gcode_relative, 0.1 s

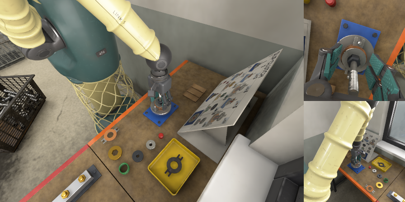R 600 21 86, 0 0 -100, -100 -3 0, 63. Base. Camera 874 -261 588, -47 40 -79, 71 70 -7

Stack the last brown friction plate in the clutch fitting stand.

G91 G1 X0.1 Y-0.1 Z3.0
